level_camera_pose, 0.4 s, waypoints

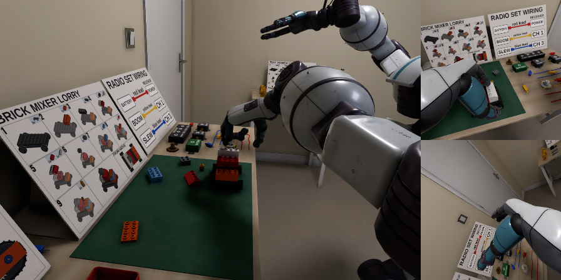R 225 -36 1108, -95 25 -17, -12 22 97, 119, tips 21 -14 152, 30 130 154, 6 130 155. L 103 293 777, 2 92 40, 100 0 -7, 46, tips 21 -12 153, 21 -103 155, 9 -54 92. Base. Camera 414, 1 35 94, 100 -4 0
R556491527405525483488522597119t500500500i500500500m500500500 L526573444502592540600500493046t500500500i500500500m500500500 B500500500

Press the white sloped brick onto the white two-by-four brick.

L528576444503592539600499495047t500499500
